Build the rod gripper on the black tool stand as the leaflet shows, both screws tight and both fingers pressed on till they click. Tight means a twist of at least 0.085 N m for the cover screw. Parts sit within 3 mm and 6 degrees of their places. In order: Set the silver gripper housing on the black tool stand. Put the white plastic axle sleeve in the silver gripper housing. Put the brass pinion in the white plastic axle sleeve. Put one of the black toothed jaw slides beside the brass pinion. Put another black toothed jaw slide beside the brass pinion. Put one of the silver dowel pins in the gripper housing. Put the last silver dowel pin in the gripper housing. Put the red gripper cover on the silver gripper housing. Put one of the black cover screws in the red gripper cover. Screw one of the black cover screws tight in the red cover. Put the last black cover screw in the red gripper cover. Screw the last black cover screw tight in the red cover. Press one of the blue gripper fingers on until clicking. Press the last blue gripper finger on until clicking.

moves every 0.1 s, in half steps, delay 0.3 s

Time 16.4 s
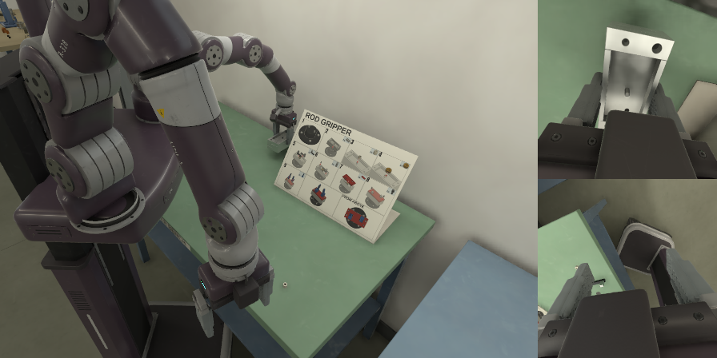C538 R492630322500600499417500445094e461512338 L518682550500600500577500436058e481579510

B496456571
B497455573
B497456571
B496459567
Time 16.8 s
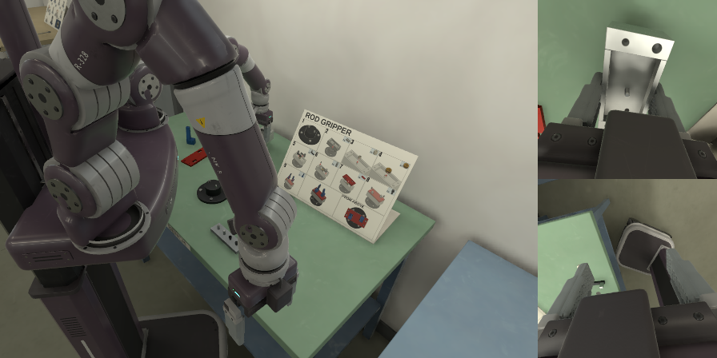C538 R503630320500600500427500432094e471512332 L491681550500600500587500450058e462579505

B497464560
B497470550
B497477538
B498485524
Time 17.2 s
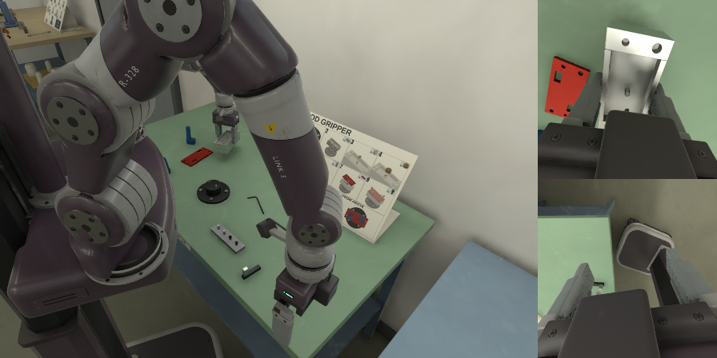C538 R519631322500600500443500418094e485512328 L458682544500600500595500470058e439580495

B500494510
hold
hold
hold
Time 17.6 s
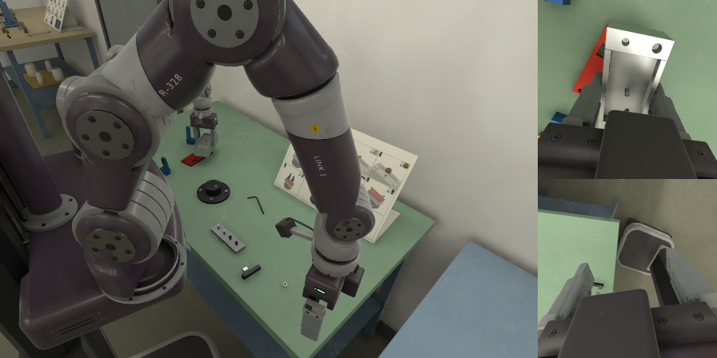C538 R527631325500600500453500412094e492512326 L440681538500600500598500481058e427580487

hold
hold
hold
hold
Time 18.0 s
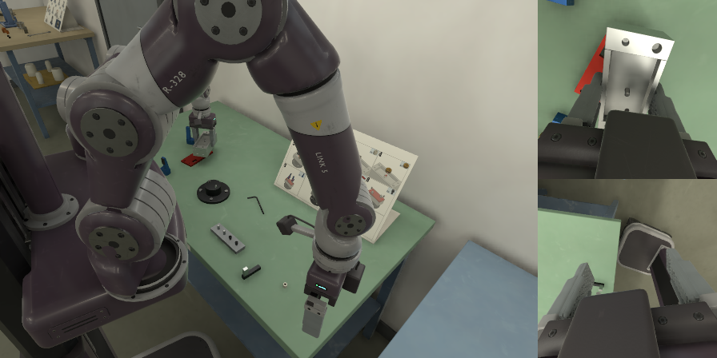C538 R528630326500600500454500411094e493512326 L439682539500600500598500482058e427580487

hold
hold
L502490485500496500500
L505486472500488500500
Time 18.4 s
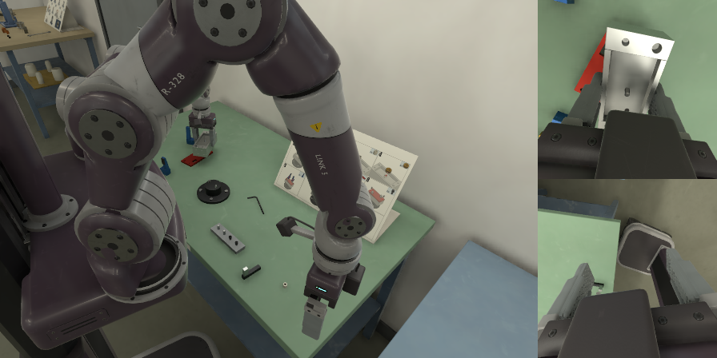C538 R528630325500600500454500411094e493512326 L440682538500600500598500482058e427580487

L511480449500478500500
L516474429500470500500
L520472412500462500500
L522470403498458501500
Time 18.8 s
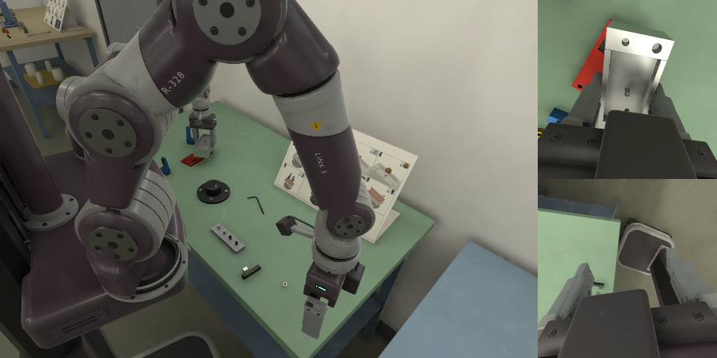C538 R527630326500600500454500411094e493512326 L440682537500600500599500484058e428577486

L523470399498456501500
L523472401498456501500
L523472401498456501500
L523472401498456501500
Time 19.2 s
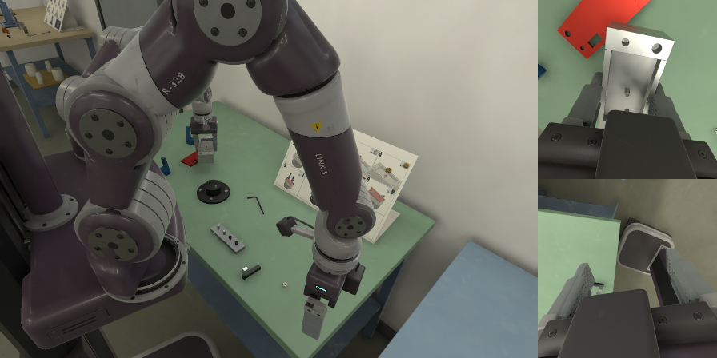C538 R528631325500600500454500411094e493512326 L445677519500600501599500513058e432562481

L523472401498456499500
L522476403498458499500
L517498417498466501500
L512520437498474501500
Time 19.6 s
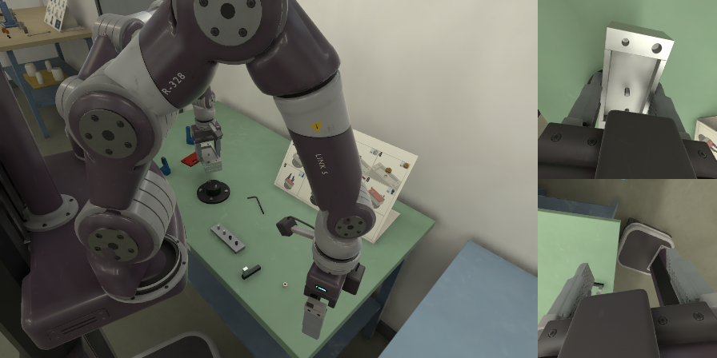C538 R528630325500600500454500411094e493512326 L450673500500600502591499542058e439551472

L505528465498484501500
L501522489
L499510496
L497500497
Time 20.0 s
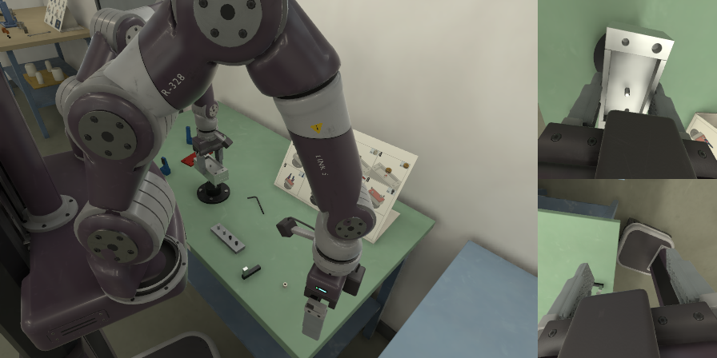C538 R528631325500600500454500411094e493512326 L455673480500600501573499568058e446548466

L498494499
hold
L500494500
L500502500
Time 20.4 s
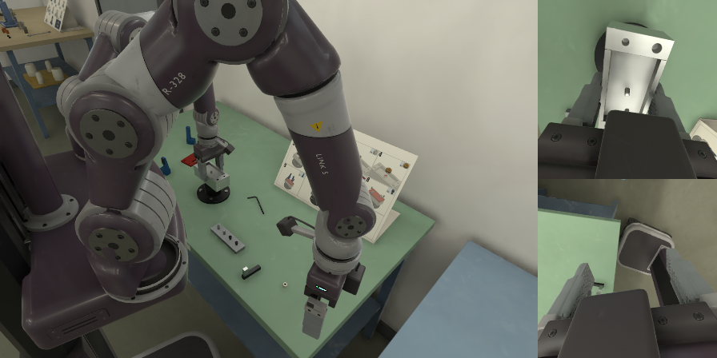C538 R528630325500600500454500411094e493512326 L456677479500600500572500570058e447551466

L501508502500502500500
L499508502
L498506499
L499506496
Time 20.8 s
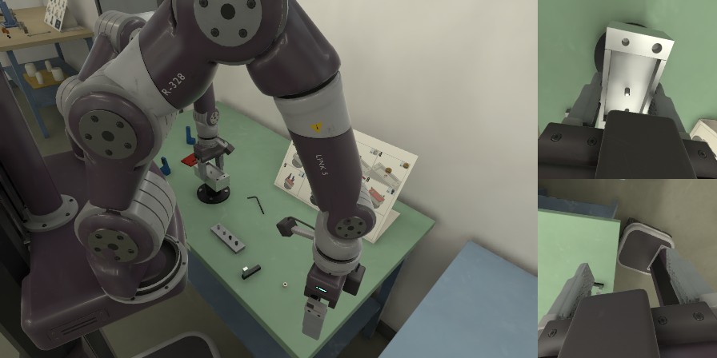C538 R528631325500600500454500411094e493512326 L456677479500600500572500570058e447552466

L499506498
L498504499
L498504499
L498502499
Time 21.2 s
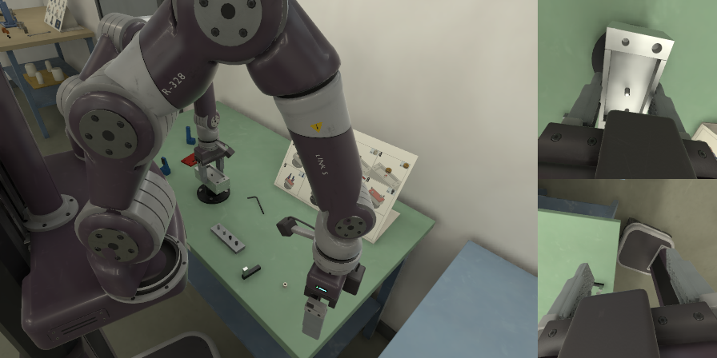C538 R528631325500600500454500411094e493512326 L456680479500600500572500569058e448555467

L499498498
L499496498
hold
hold
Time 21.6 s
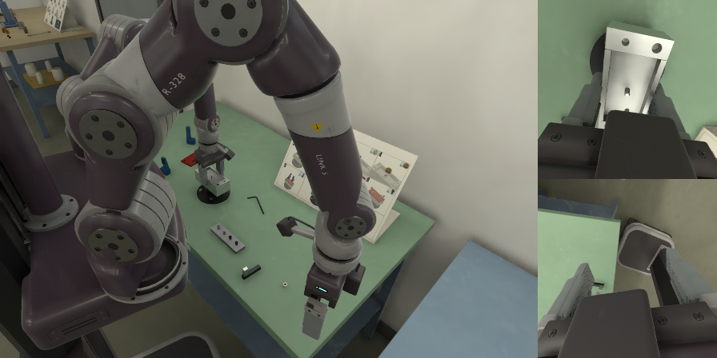C538 R528631325500600500454500411094e493512326 L456682479500600500572500569058e448557468

L498498499500500500510
hold
hold
hold
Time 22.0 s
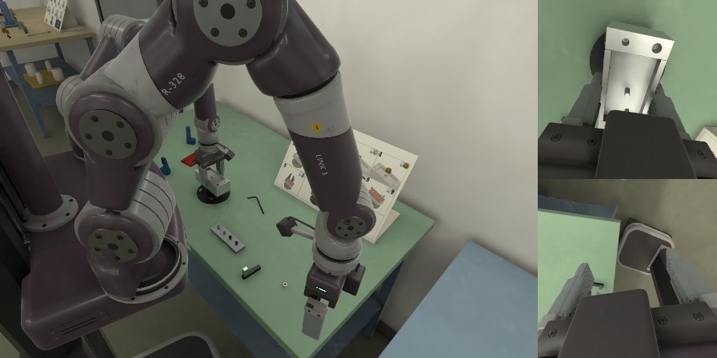C538 R528631325500600500454500411094e493512326 L456683479500600500572500569058e448557468

L499492498
L499480498
L501460496500502500466
L505436488
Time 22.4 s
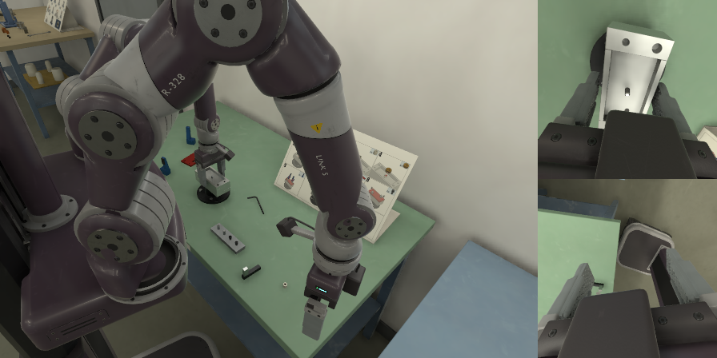C538 R528631325500600500454500411094e493512326 L456682479500600500572500569068e448557468

L518440466500508500500
L538470434500518500500
L552496414500526500500
L556506408500528500500
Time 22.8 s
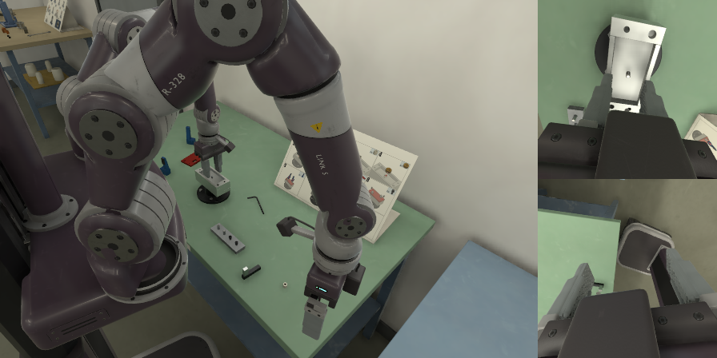C538 R528631325500600500454500411094e493512326 L457674478500600500573500568038e447549465

L554510407498526501500
L554512407500526500500
L553512405500528500500
L554512407500528500500
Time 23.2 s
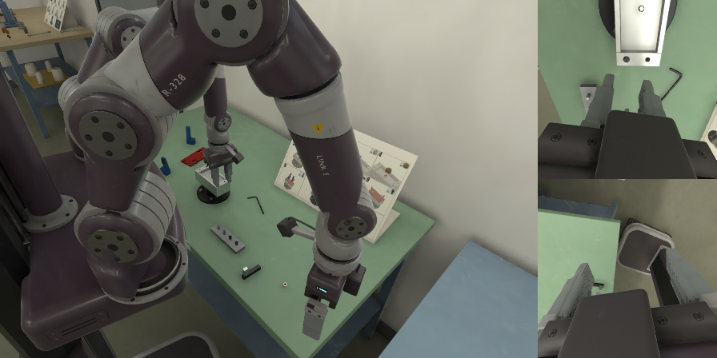C538 R528631325500600500454500411094e493512326 L469671460500600501585500553034e457546453

L554512407500528500500
L556512406500526500500
L556512406499526498500
L554512407499528498500
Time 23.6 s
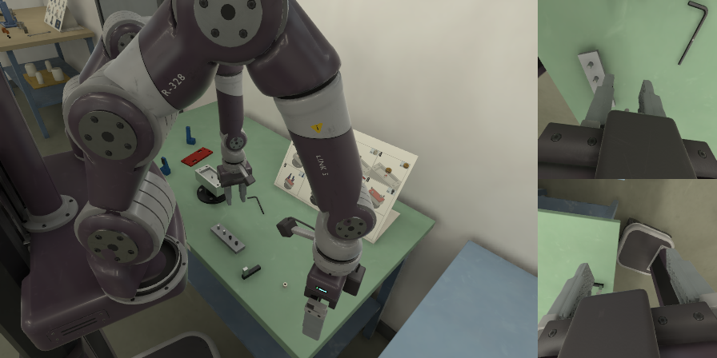C538 R528631325500600500454500411094e493512326 L481674440500600500594500535034e469548437

L554512407498528499500
L554512407498526499500
L556512408498526499500
L556512408498528499500
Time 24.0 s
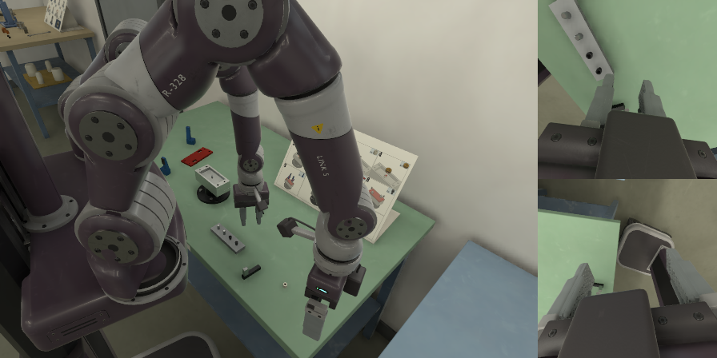C538 R528631325500600500454500411094e493512326 L494677420500600501599500515034e476552419

L554512407498528499500
L554512407498526499500
L550522416498524499500
L540538433498520499500
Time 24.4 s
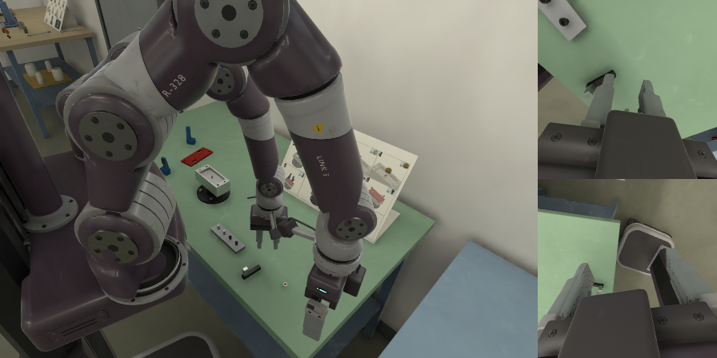C538 R528631325500600500454500411094e493512326 L507679400500600501600500495034e480557404

L524544458498514499500
L509538481
L501526496
L498510501499500498500
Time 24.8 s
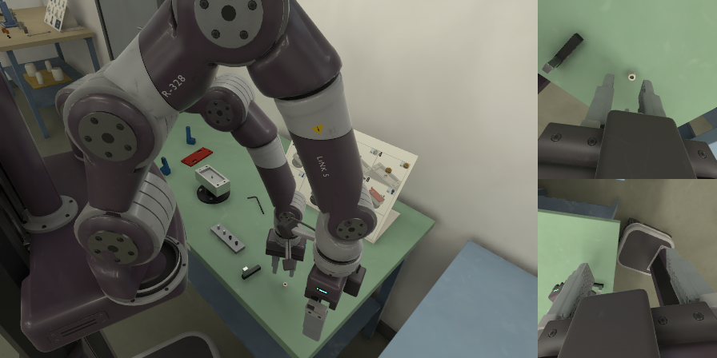C538 R528631325500600500454500411094e493512326 L517685384500600501598500479034e482567393

hold
hold
L498500501
L498504501
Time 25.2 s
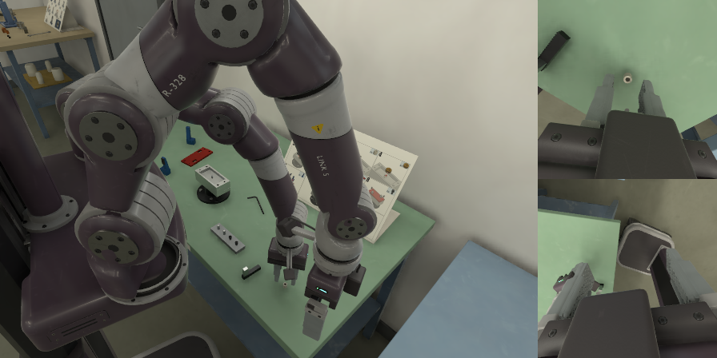C538 R528631325500600500454500411094e493512326 L518690383500600500597500477034e483574391

L499508498
L499516498
L498524499
L498522499
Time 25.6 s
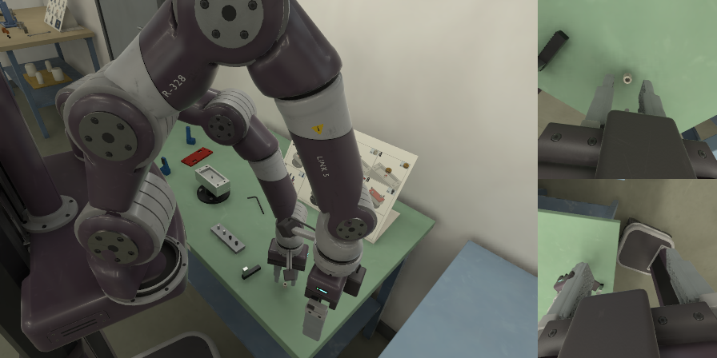C538 R528631325500600500454500411094e493512326 L518691383500600500597500477034e483574391

L498516499
L498510501
hold
hold
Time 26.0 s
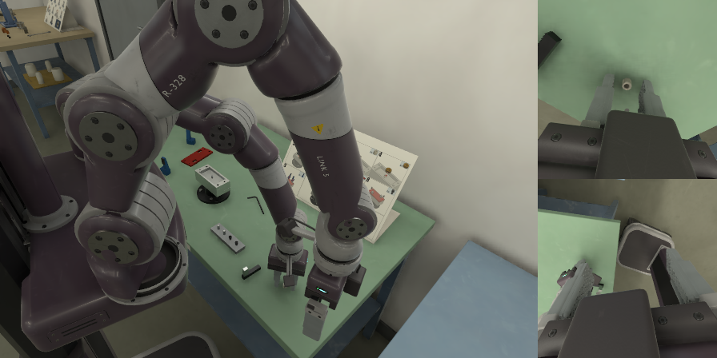C538 R528631325500600500454500411094e493512326 L518696382500600500597500477034e483579391

hold
L498498501500500500466
hold
hold
hold
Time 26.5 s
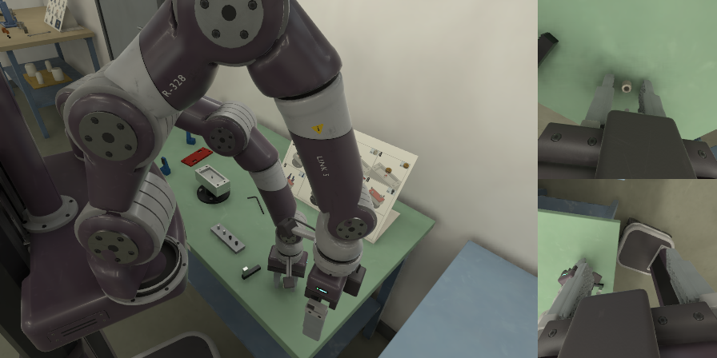C538 R528631325500600500454500411094e493512326 L518697382500600500597500477034e483580391

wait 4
L497500503
hold
hold
hold
L496488501
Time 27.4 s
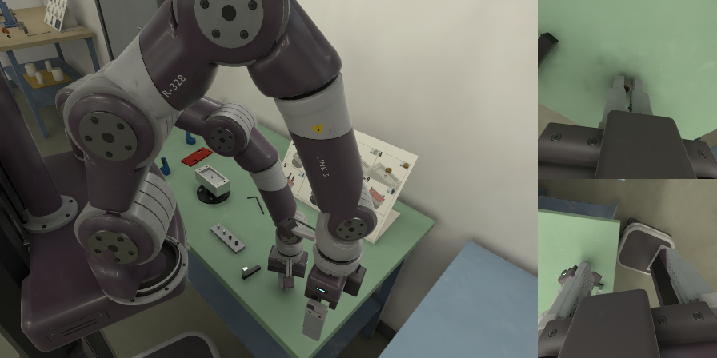C538 R528631325500600500454500411094e493512326 L518697382500600500597500477011e483580391

L493472504
L487456520500504500500
L475448540500508500500
L459456563501510502500
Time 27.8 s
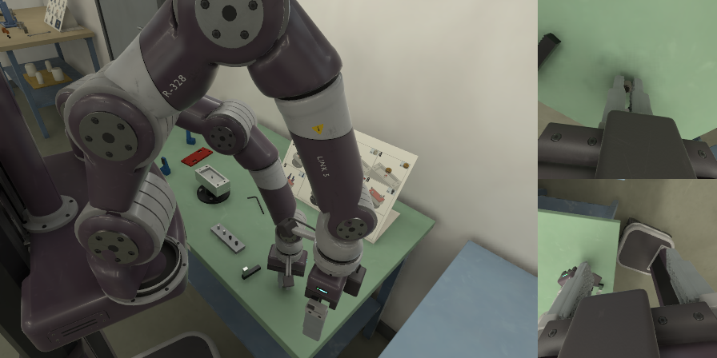C538 R528631325500600500454500411094e493512326 L518695382500600500597500477011e483579391

L447468582501512502500
L443478590500514500500
L441480590501516502500
L441478588501516502500
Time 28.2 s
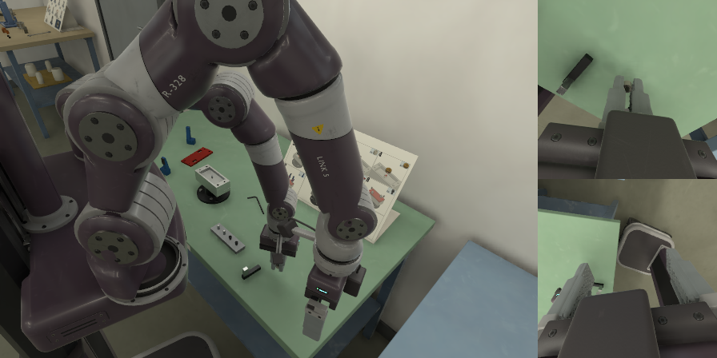C538 R528631325500600500454500411094e493512326 L513687390501600500596499473011e482567396

L443478588502514501500
L443480590502514499500
L441480590500516500500
L441480590501516502500
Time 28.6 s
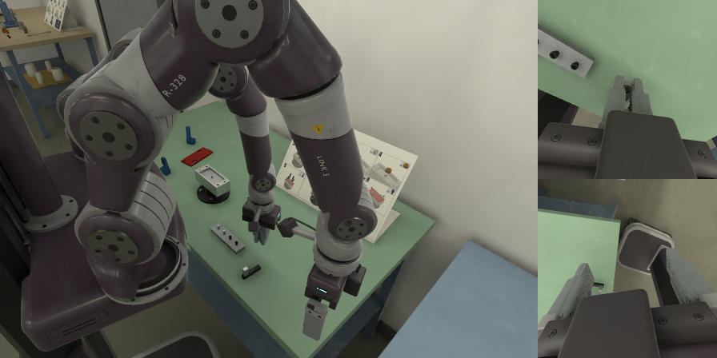C538 R528631325500600500454500411094e493512326 L499681412501600499592499461011e480559410

L441478590502514501500
L441480590502514501500
L443480588501516502500
L443480588500516500500
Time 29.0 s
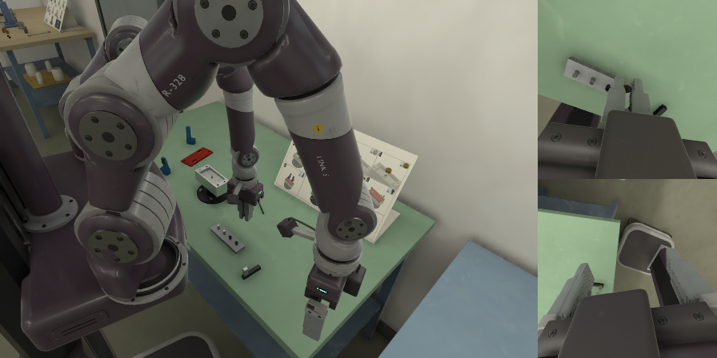C538 R528631325500600500454500411094e493512326 L487677431501600499587499450011e474553426

L445478589500514500500e444482571
L446478591498514501500e437484566
Re500502500 L446478591498516501500e435486561
L445478589500516500500
